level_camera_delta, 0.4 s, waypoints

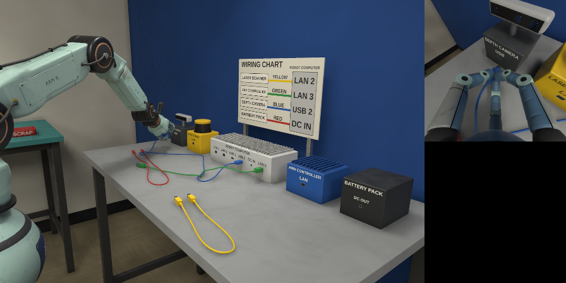R -207 308 1405, 22 51 83, 78 42 -47, 5, tips 0 -12 147, 5 3 143, -11 8 147. Base. Camera 381, 0 24 97, 100 0 0

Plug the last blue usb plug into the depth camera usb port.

R491510508523511523495t499509496i500500501m508489494 B500500500
